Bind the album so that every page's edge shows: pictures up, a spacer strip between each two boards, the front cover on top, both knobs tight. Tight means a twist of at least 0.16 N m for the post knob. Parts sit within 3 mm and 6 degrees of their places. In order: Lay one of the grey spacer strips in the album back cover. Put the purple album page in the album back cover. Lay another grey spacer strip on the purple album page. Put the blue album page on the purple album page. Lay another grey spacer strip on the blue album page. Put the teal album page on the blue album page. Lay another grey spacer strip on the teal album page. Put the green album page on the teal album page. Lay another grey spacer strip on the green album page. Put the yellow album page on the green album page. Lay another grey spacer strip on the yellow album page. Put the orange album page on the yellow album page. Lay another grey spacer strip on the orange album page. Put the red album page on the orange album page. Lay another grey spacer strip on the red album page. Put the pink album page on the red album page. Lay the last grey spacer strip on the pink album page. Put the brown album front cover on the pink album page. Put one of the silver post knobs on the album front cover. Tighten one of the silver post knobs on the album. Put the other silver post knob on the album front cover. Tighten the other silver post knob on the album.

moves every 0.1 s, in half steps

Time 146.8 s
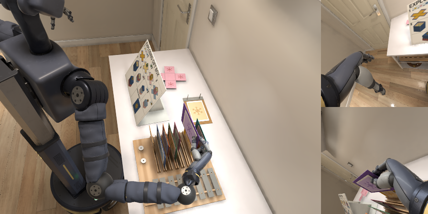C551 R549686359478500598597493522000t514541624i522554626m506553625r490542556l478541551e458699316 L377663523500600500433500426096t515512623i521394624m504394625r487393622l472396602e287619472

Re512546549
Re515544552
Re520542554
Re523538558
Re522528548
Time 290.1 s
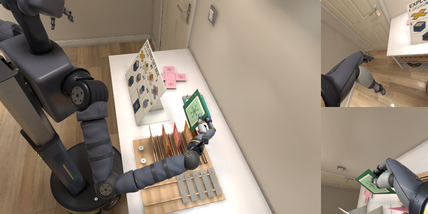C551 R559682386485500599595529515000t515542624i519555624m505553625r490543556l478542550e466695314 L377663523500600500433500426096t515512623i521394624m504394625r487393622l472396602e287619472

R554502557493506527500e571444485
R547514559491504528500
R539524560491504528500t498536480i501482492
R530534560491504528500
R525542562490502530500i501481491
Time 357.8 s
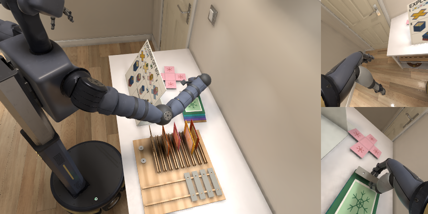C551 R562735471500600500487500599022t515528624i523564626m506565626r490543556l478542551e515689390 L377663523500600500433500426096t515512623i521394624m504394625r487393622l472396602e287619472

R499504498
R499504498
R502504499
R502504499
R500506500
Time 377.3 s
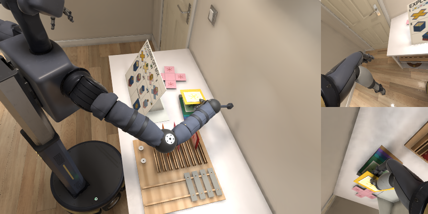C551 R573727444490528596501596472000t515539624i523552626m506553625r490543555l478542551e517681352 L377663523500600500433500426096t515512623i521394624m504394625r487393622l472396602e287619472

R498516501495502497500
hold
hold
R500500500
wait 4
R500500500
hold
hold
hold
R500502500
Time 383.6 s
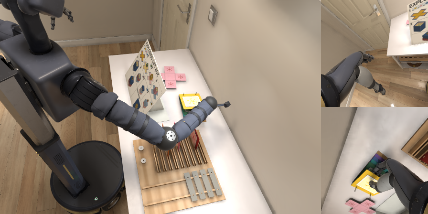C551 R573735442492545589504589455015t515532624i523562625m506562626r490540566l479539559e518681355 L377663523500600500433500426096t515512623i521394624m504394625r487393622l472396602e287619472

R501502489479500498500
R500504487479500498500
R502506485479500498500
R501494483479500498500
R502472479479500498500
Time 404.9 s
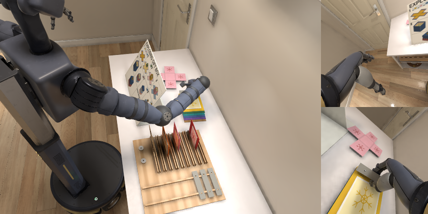C551 R562738471500600501490499599011t516534624i524561625m506558624r490543556l478542551e514690390 L377663523500600500433500426096t515512623i521394624m504394625r487393622l472396602e287619472

Rt500497500i500503500m500505500
Rt500496500i500504500m500505500
Rt500493500i500507500m500508501r500498502l500499502
Rt500493500i500507500m500508501r500499504l500499503
Rt500494500m500506501r500499503l501497504
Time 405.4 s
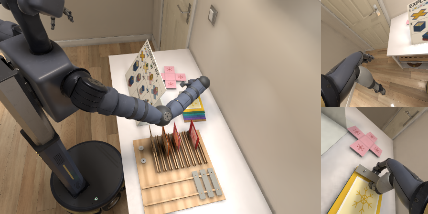C551 R562738471500600501490499599028t515526624i524569625m506569625r490541559l478541553e514690390 L377663523500600500433500426096t515512623i521394624m504394625r487393622l472396602e287619472

Rt500496501r500499506l501499505
Rl500500503
Ri500501500r500499504l500500503
Rr500500502
R500496500m500501500r500500502
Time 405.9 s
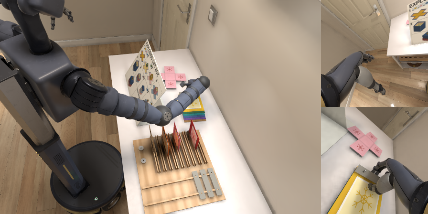C551 R562738471500600501490499599033t515523624i524571625m506570625r490540565l479539558e514690390 L377663523500600500433500426096t515512623i521394624m504394625r487393622l472396602e287619472

R500490500l500500501
R499478498
R499468498
R500462500
R501462502
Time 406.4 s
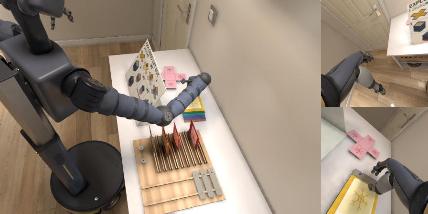C551 R562731471500600501490499599033t515523624i524571625m506571625r490540566l478539559e515688388 L377663523500600500433500426096t515512623i521394624m504394625r487393622l472396602e287619472

R500470500
R500478500
R500488500
hold
hold
R502498493501502502500t500502500m500499500
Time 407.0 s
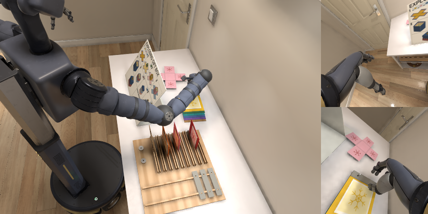C551 R562727471500600501490499599033t515523624i524571625m506571625r490540566l478539559e516687388 L377663523500600500433500426096t515512623i521394624m504394625r487393622l472396602e287619472

R505494488501504504500t500505500i500496500m500496500
R508490477504506507500t500505500
R511486467507508510500t500505500i500496500m500496500
R515480452510510514500t500505500i500496500m500496500e505498455
R518474440513514517500i500496500m500496500
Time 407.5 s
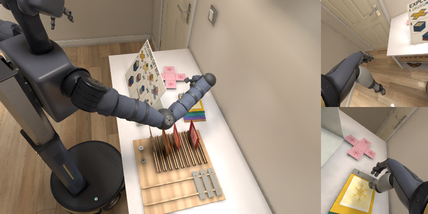C551 R564724464493600506496493600022t515529625i524566625m506566625r490540566l478539559e517687382 L377663523500600500433500426096t515512623i521394624m504394625r487393622l472396602e287619472

R521468431516516520500t499500500i500499500m500499500
R524468426517516522500t500504499i500499500m500498500r500500499
R526466426517518522500t500501500i500498500r499500500
R526468427515518523500t500504499i500499500
R524468426515516523500t500507498i500497499m500497499r500500497l500500498
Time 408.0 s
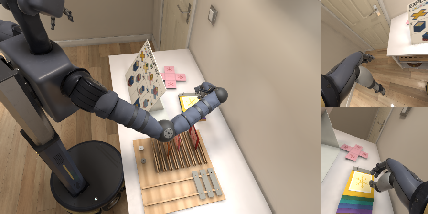C551 R570715446477594524515479597015t515533624i524563625m506563625r490540566l478539559e517687367 L377663523500600500433500426096t515512623i521394624m504394625r487393622l472396602e287619472

R520470427517516522500t500498500i500499500m500500501r500500501l501500500
R512472428517518522500t500496501i500500501m500500501
R502476430517518522500i500501501r500500502
R492480431517518522500l500500501
R486484433515516523500
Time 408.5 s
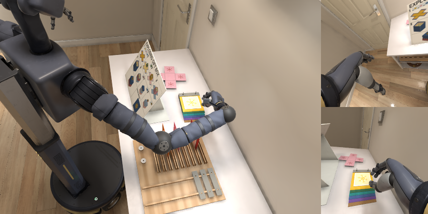C551 R572707427464583543535469588016t515531624i524562626m506562626r490540566l479539559e512688352 L377663523500600500433500426096t515512623i521394624m504394625r487393622l472396602e287619472

R482486432516516525500
R480488433518516524500
R480490431517518522500
R480490431517518522500e457512446
R480490431517516522500
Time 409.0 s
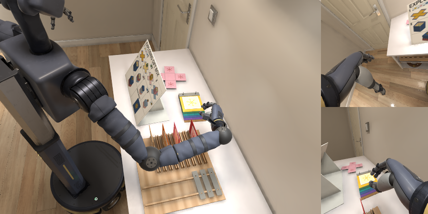C551 R567703410457566561556466576016t515531624i524562626m506562626r490540566l479539560e501692337 L377663523500600500433500426096t515512623i521394624m504394625r487393622l472396602e287619472

R481490430517516522500
R480490433517516522500
R478488433515516523500
R476488432515516523500
R476490432517516522500
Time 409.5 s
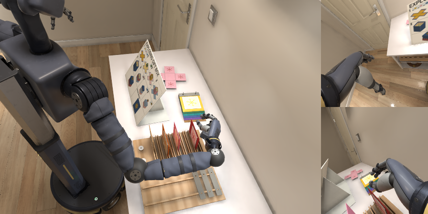C551 R561699392457547577573468560016t515531624i524562626m506562626r490540566l479539560e488696328 L377663523500600500433500426096t515512623i521394624m504394625r487393622l472396602e287619472

R474492433517516522500
R472494433517516522500
R464502434517516522500e435518478
R455512434517516522500
R444522437517516522500
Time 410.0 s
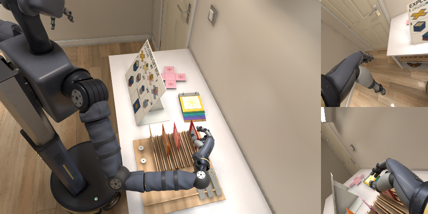C551 R552698374463526589587477543016t515531624i524562626m506562626r490540566l479539560e471701322 L377663523500600500433500426096t515512623i521394624m504394625r487393622l472396602e287619472

R435530442517516522500
R429536444516516520500e405518497
R430538446516514518500
R431542452513512517500
R438548460513512517500
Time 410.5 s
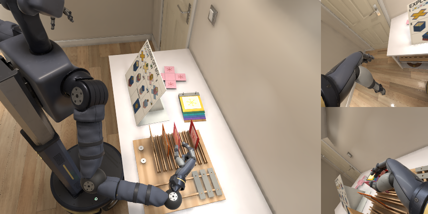C551 R535707359474507596596488527016t515531624i524562626m506562626r490540566l479539560e447706322 L377663523500600500433500426096t515512623i521394624m504394625r487393622l472396602e287619472

R454554478510508512500
R470560496506504507500
R483556511501502504500
R492546515
R498532513500500500500
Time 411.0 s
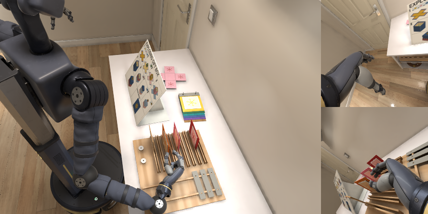C551 R527721358479500598597493521016t515531624i524562626m506562626r490540566l479539560e439710328 L377663523500600500433500426096t515512623i521394624m504394625r487393622l472396602e287619472

R498520509
R499510502
hold
R500500500
hold
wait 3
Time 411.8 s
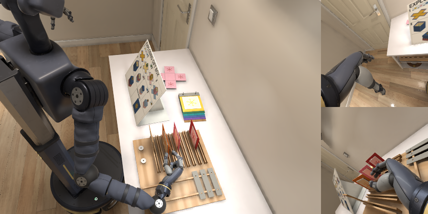C551 R527724359478500598597493521016t515531624i524562626m506562626r490540566l479539560e440711329 L377663523500600500433500426096t515512623i521394624m504394625r487393622l472396602e287619472

R500500506
R498500513
R494500521
R491498528e487500504
R493498531
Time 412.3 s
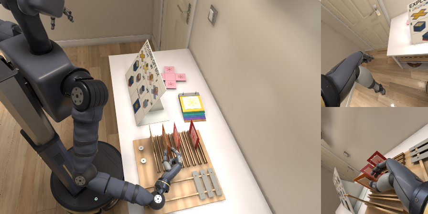C551 R525723365478500598597493522016t515531624i524562626m506562626r490540566l479539560e438712330 L377663523500600500433500426096t515512623i521394624m504394625r487393622l472396602e287619472

R492500529
R495500525
R497500518
R498500509
hold
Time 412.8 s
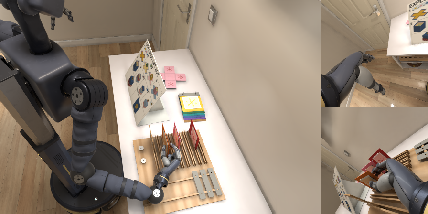C551 R524723369478500598597493522016t515531624i524562626m506562626r490540566l479539560e435712332 L377663523500600500433500426096t515512623i521394624m504394625r487393622l472396602e287619472

hold
Rt500505500i500495500m500495500
Ri500494500m500494500
Rt500505500i500494500m500494500
Rt500505500i500494500m500494500
Rt500505500i500494500m500494500
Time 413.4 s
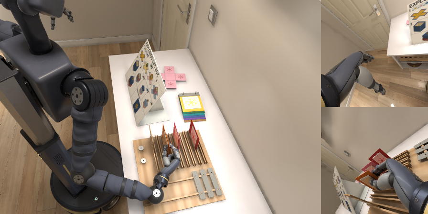C551 R524723369478500598597493521003t515537625i524555626m506554626r490540566l479539560e435712332 L377663523500600500433500426096t515512623i521394624m504394625r487393622l472396602e287619472

Rt500505500i500495499m500495499
Rt500506498m500497498
Rt501515494i498494497m500494496r500500497l500500498
Rt503524489i497490495m499490493
Rt503524489i497489495m499489493r500500497l501500497
Rt503524490i497488495m499488494r500500497l501501497
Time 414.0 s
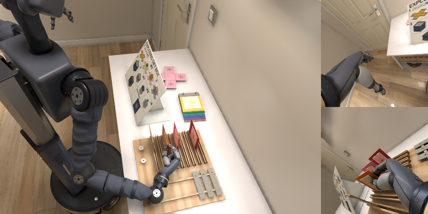C551 R524723369478500598597493521000t515540624i524553625m506553625r490540563l479539558e435712332 L377663523500600500433500426096t515512623i521394624m504394625r487393622l472396602e287619472

Rr500500497
Rr500500497l500500498
Rr500500497l500500498
hold
Rr500501497l500501498
hold
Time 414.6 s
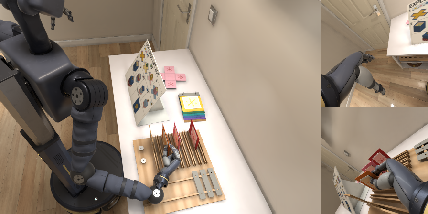C551 R524723369479500598597493521000t516539624i524553625m509553625r490540558l478540553e435712332 L377663523500600500433500426096t515512623i521394624m504394625r487393622l472396602e287619472

hold
R500494500r500501499l500501498
R500488500
R499480498
R498472499m497488493r500501499
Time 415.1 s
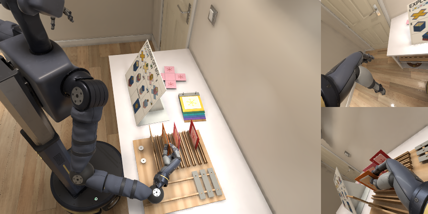C551 R524720369479500598597493521000t516539624i524553625m509552625r490542557l478542551e435712331 L377663523500600500433500426096t515512623i521394624m504394625r487393622l472396602e287619472

R498468501
R500468500
R499462498
R499452498
R501440502
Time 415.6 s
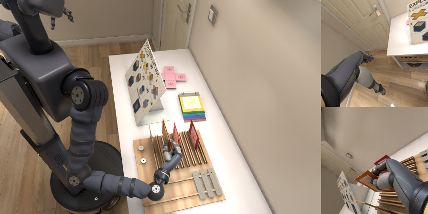C551 R524709369479500598597493521000t516539624i524553625m509552625r490542556l478542551e433710329 L377663523500600500433500426096t515512623i521394624m504394625r487393622l472396602e287619472

R501430502
R501428502
R501432502e499480475
R502442499
R502454499
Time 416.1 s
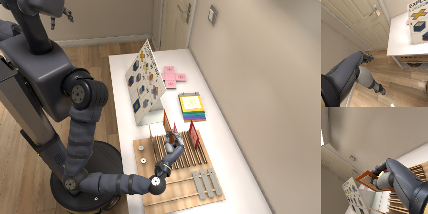C551 R524692369478501598597493522000t516539624i524553625m509552625r490542556l478542551e433705323 L377663523500600500433500426096t515512623i521394624m504394625r487393622l472396602e287619472

R500468500
R498480501t503524489i497489496m496487493r499501500
hold
hold
hold
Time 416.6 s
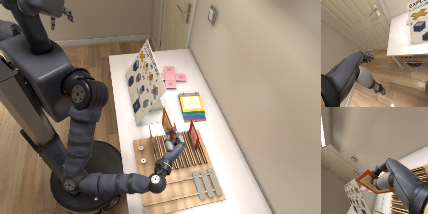C551 R524689369478500598597493522000t516540624i523553626m508552625r490543556l478542551e433704322 L377663523500600500433500426096t515512623i521394624m504394625r487393622l472396602e287619472

R507498502501500502500
R514496506501502504500
R525494513499506504500
R535490521498508507500
R552488526498510509500
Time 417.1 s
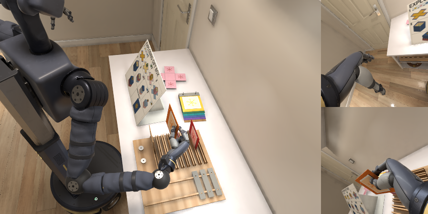C551 R531687373482500598598498518000t516540624i523553626m508552625r490543556l478542551e436704321 L377663523500600500433500426096t515512623i521394624m504394625r487393622l472396602e287619472

R564488533497512511500
R570488538498514513500e552484478
R570486540498514513500
R570488540498514513500
R572490539498514513500
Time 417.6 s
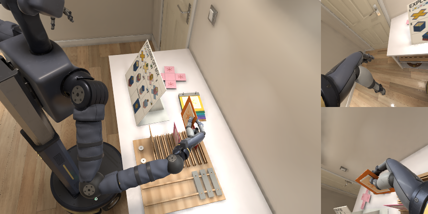C551 R550684383494500600599509506000t516540624i523554626m508552625r490543556l478542551e450700316 L377663523500600500433500426096t515512623i521394624m504394625r487393622l472396602e287619472

R571494542496514516500
R569500544496512520500e574446470
R564516546494508523500
R556530548493504525500
R548544548493502527500
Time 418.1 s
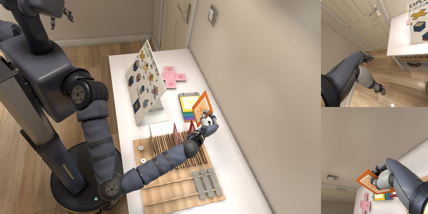C551 R567687395500504600596529499000t516540624i523554626m508552625r490543556l478542551e470688311 L377663523500600500433500426096t515512623i521394624m504394625r487393622l472396602e287619472

R541552548492500529500
R539556549492500529500e578444508
R538554551492498529500
R538556551492498529500
R539556549491498528500
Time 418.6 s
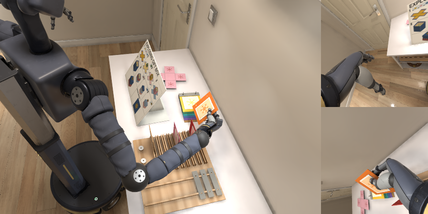C551 R577703409496510599585553498000t516540624i523554626m508552625r490543556l478542551e491676315 L377663523500600500433500426096t515512623i521394624m504394625r487393622l472396602e287619472

R539554547493498527500
R536552544493500527500
R529546541491500528500
R521536542491500526500
R512526540492502523500
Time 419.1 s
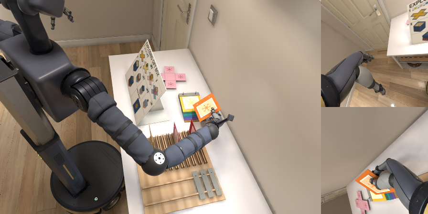C551 R585715420492514599570572495000t516540624i523554626m508552625r490543556l478542551e506673327 L377663523500600500433500426096t515512623i521394624m504394625r487393622l472396602e287619472

R502518535492502523500
R493514531492504523500
R488510529492504521500
R486508529492504521500
R484506532492504523500
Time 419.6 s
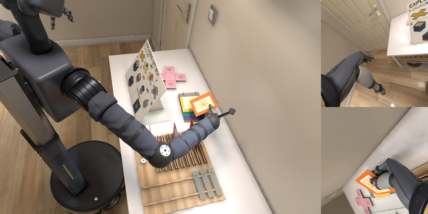C551 R583718429492519598553584488000t517540624i523554626m508552625r490543556l478542551e511673334 L377663523500600500433500426096t515512623i521394624m504394625r487393622l472396602e287619472

R484506532492504523500
R484506530492504521500
R484506530494504521500
R484506530494504521500
R483504528492504523500
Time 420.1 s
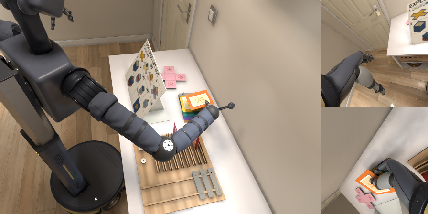C551 R579720437491524597534592480000t517540624i523554626m508552625r490543556l478542551e514674340 L377663523500600500433500426096t515512623i521394624m504394625r487393622l472396602e287619472

R484504530492504523500
R484504530494506521500
R484506530494506521500
R484506530492504521500
R484506530492504523500
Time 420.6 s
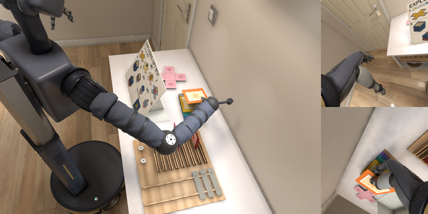C551 R574722444491529595514595473000t517540624i523554626m508552625r490543556l478542551e517676348 L377663523500600500433500426096t515512623i521394624m504394625r487393622l472396602e287619472

R487506527494504521500
R490506524494502516500
R492502517497502511500
R495500510498502507500
hold
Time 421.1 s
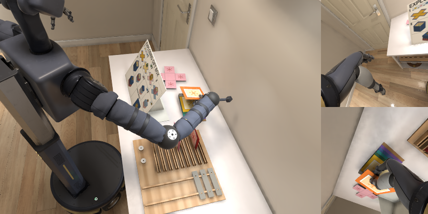C551 R572723449489531594502595469000t517540624i523554626m508552625r490543556l478542551e519678355 L377663523500600500433500426096t515512623i521394624m504394625r487393622l472396602e287619472

hold
R500500500
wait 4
R500504500499500498500
R500508500501500496500t501523490i498488495
R498514501500500494500
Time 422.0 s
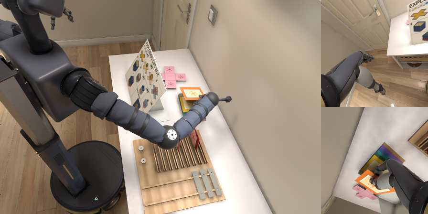C551 R572724449490531595504595469000t517540624i524553626m508552625r490543556l478542551e519678355 L377663523500600500433500426096t515512623i521394624m504394625r487393622l472396602e287619472

R498516499499502490500
R498518499499502488500i497490496
R498518499501500489500
R498514499502500491500
R499508498500502494500
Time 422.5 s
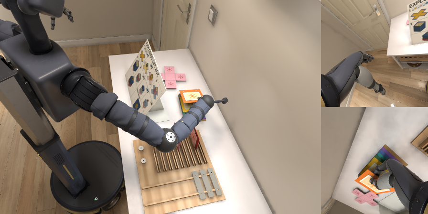C551 R572728449494532595513594469000t516540624i523553626m508552625r490543556l478542551e517680353 L377663523500600500433500426096t515512623i521394624m504394625r487393622l472396602e287619472

R499504498
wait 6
R500500500
hold
R500502500
hold
hold
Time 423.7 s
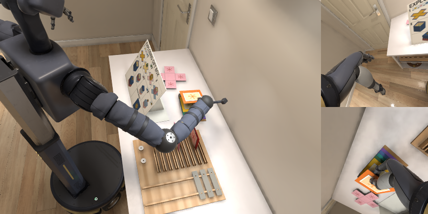C551 R572729449494532594513594469000t516540624i523553626m508552625r490543556l478542551e517680352 L377663523500600500433500426096t515512623i521394624m504394625r487393622l472396602e287619472

R500502500
R500504500
R498506501
R498506501
R500506500
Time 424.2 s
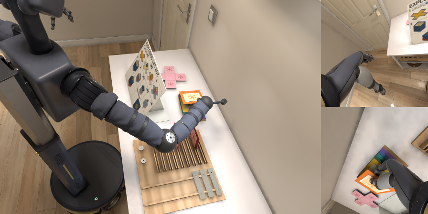C551 R572731449494532594513594469000t516540624i523553626m508552625r490543556l478542551e517680352 L377663523500600500433500426096t515512623i521394624m504394625r487393622l472396602e287619472

R500504500
R500504500
R500504500
R502506499
hold
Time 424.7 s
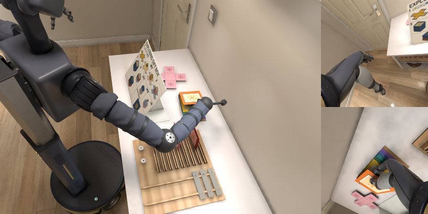C551 R572732449494532594513594469000t516540624i523553626m508552625r490543556l478542551e517681353 L377663523500600500433500426096t515512623i521394624m504394625r487393622l472396602e287619472

R500504500
hold
hold
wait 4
R501498502498500499500
R501500502496500499500
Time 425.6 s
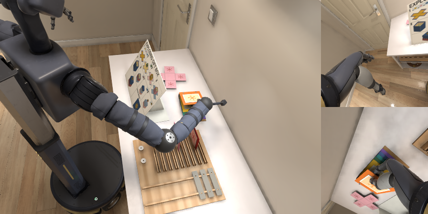C551 R572732449494533594513594468000t516540624i523553626m508552625r490543556l478542551e517681353 L377663523500600500433500426096t515512623i521394624m504394625r487393622l472396602e287619472

R499500502496500499500
R498502501496500499500
R498500501496500499500
hold
hold
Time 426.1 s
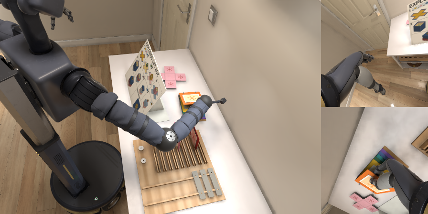C551 R572733449495536593514593465000t516540624i523553626m508552625r490543556l478542551e517680354 L377663523500600500433500426096t515512623i521394624m504394625r487393622l472396602e287619472

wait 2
Rt500512496i499494498m498493497
Rt501500500i500499500m500499500
Rt500499500i500502500m500501500
Rt500498500i500503500m500503500
Rt500497499i500505500m500504499
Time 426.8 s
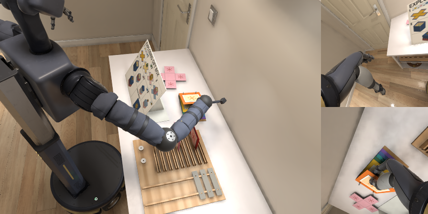C551 R572733449495536593514593465003t517537625i524555626m509554626r490543556l478542551e517680354 L377663523500600500433500426096t515512623i521394624m504394625r487393622l472396602e287619472

Rt499493499i499508499m500509499r500499502l500499501
Rt499495500i500506500m499507500r500500504l501498505
Ri500503499r500499504l500499504
Rm498501501r501497504l501498504
Rm499500500r500498504l501499504
